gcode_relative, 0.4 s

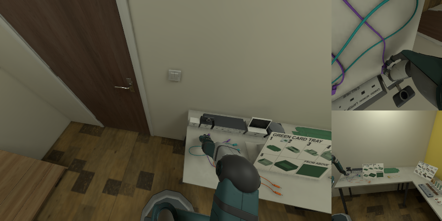R 198 656 54, 65 67 -37, -68 30 -67, 0, tips 20 57 118, 24 74 126, 5 41 64. Base. Head 100 54. Camera -73 245 877, -10 58 -81, 98 17 0

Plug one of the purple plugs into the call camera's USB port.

G91 G1 X-14.2 Y17.9 Z7.3 A-13.9 B-12.1 C21.6 S0.0
